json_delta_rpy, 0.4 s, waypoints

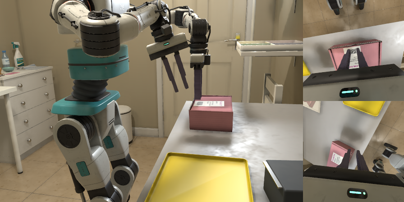R 396 -159 171, 30 7 -95, -93 -21 -31, 24. L 444 -6 103, 0 0 -100, 4 100 0, 25. Base. Camera 508 -1043 361, -23 94 -26, 97 23 -4

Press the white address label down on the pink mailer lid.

{"right": {"position": {"x": -0.1, "y": 0.3, "z": 0.4}}, "left": {"position": {"x": 18.1, "y": 85.5, "z": 65.4}, "rotation": {"roll": 0.0, "pitch": 0.0, "yaw": 0.1}}, "base": {"forward": 0.0, "left": 0.1, "turn_left": 0.0}}
